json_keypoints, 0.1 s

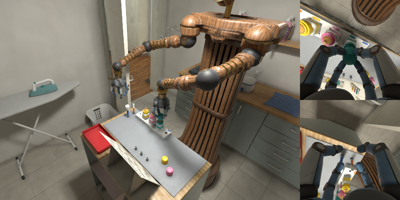R 539 -598 193, 0 0 -100, -92 40 0, 62, tips 0 -41 179, 41 0 178, 0 41 179, -41 0 179. L 458 -143 191, -1 1 -100, -95 31 1, 39, tips 0 29 178, 29 0 178, 0 -30 178, -30 0 178. Base. Camera 1236 554 1058, -56 -60 -57, -74 67 2
{"right": {"points": [538.5, -598.3, 312.7, 576.5, -614.5, 192.7, 501.1, -581.5, 192.6], "thumb": [0.0, -41.0, 179.0], "index": [40.8, 0.2, 178.5], "middle": [0.3, 40.9, 178.7], "ring": [-41.0, 0.2, 179.1]}, "left": {"points": [459.2, -144.0, 311.2, 430.0, -134.0, 191.5, 486.3, -152.7, 190.9], "thumb": [0.0, 29.0, 178.4], "index": [29.3, 0.4, 177.8], "middle": [0.2, -29.9, 177.9], "ring": [-29.6, -0.2, 178.2]}, "base": [0.0, 0.0, 0.000]}

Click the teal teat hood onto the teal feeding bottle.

{"right": {"points": [538.7, -597.5, 313.0, 576.7, -613.6, 193.0, 501.3, -580.7, 192.9], "thumb": [0.0, -41.2, 179.0], "middle": [0.9, 41.2, 178.0], "ring": [-41.1, 0.7, 178.4]}, "left": {"points": [458.0, -143.4, 293.4, 436.9, -136.4, 173.5, 478.5, -151.5, 173.4], "thumb": [0.0, 14.5, 171.4], "index": [9.5, 0.3, 168.1], "middle": [0.0, -10.6, 168.5], "ring": [-9.6, 1.8, 168.2]}}
